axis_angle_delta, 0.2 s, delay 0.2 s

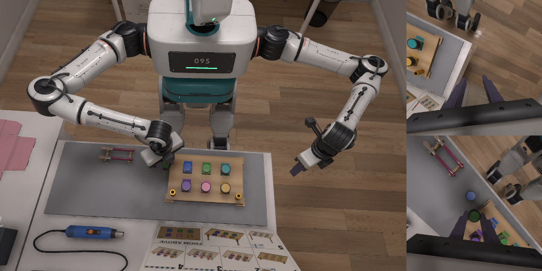R 387 -124 81, -1 -1 -100, -59 81 -1, 36. L 418 350 130, 0 0 -100, -50 87 0, 49. Base. Camera 706 -35 989, -43 5 -90, 2 100 5

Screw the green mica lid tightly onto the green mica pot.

right position: 0.3 11.9 0.2; rotation: 0.02 0.00 1.00 26.7; gripper: 2.8
left position: 0.0 0.0 0.0; rotation: -0.99 -0.14 0.00 0.1
base: 0.0 0.0 0.0
